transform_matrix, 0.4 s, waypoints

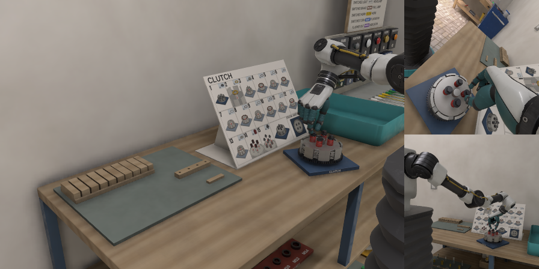R 521 -380 108, 0 0 -100, 5 100 0, 9, tips 15 29 124, 15 64 126, 6 43 74, -10 40 66, -21 39 60. Base. Camera -14 593 512, 68 -63 -37, -68 -73 -1
matrix: -0.999 0.051 0.001 0.521 0.051 0.999 0.005 -0.380 -0.001 0.005 -1.000 0.108; gripper: 0.009; thumb: 0.015 0.029 0.124; index: 0.015 0.064 0.126; middle: 0.006 0.043 0.074; ring: -0.010 0.040 0.066; little: -0.021 0.039 0.060
base: 0.000 0.000 0.000

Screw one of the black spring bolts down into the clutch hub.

matrix: -0.999 0.051 0.002 0.521 0.051 0.999 0.003 -0.379 -0.002 0.003 -1.000 0.101; index: 0.016 0.064 0.126; ring: -0.010 0.040 0.065
